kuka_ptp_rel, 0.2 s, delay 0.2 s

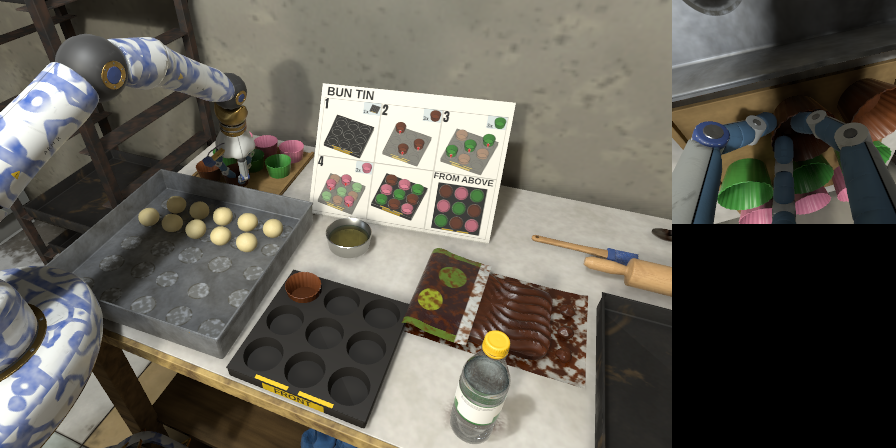R joints 4 62 3 63 12 49 -64, 694 20 47, 13 18 -97, 56 79 23, 16, tips 0 -16 147, 14 8 147, -14 8 146. Torso joints 557. Base. Camera -77 -647 706, 68 35 -64, 44 -90 -3

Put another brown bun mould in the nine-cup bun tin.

PTP_REL {A1 -0.06, A2 0.07, A3 0.00, A4 -0.07, A5 -0.02, A6 -0.02, A7 0.07}
GRIP(9.7)
SET_thumb({thumb_x 0.0, thumb_y 4.7, thumb_z -0.6})
SET_index({index_x -5.1, index_y -3.0, index_z -0.2})
SET_middle({middle_x 3.8, middle_y -1.8, middle_z -0.4})
